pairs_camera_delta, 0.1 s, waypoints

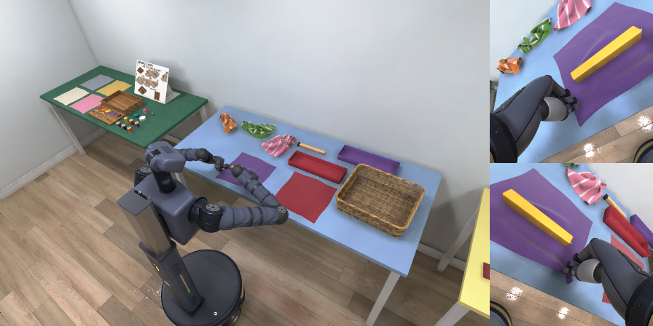R 25 133 1751, 4 77 64, 60 -53 60, 0, tips 12 49 123, 21 46 124, 3 52 128, -13 47 122, -27 49 110. L -155 52 1862, 5 77 64, -61 53 -59, 0, tips 14 -51 122, 23 -47 124, 4 -51 125, -13 -51 122, -27 -53 110. Base. Camera 1336, -10 -72 -69

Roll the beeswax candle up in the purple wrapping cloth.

R: grip=+1 thumb thumb_x=+9 thumb_y=+39 thumb_z=-25 index index_x=-3 index_y=-22 index_z=-12 middle middle_x=+3 middle_y=-18 middle_z=-10 ring ring_x=+0 ring_y=+0 ring_z=+0 little little_x=+0 little_y=+0 little_z=+0 | L: position x=+1 y=+4 z=+2 rotation rx=+1.8 ry=+0.7 rz=-1.0 thumb thumb_x=+2 thumb_y=+11 thumb_z=+0 index index_x=-1 index_y=-10 index_z=+0 middle middle_x=+0 middle_y=-10 middle_z=+0 ring ring_x=+0 ring_y=-13 ring_z=+0 little little_x=-1 little_y=-9 little_z=+0 | base forward=+0 left=+0 turn_left=+0.0
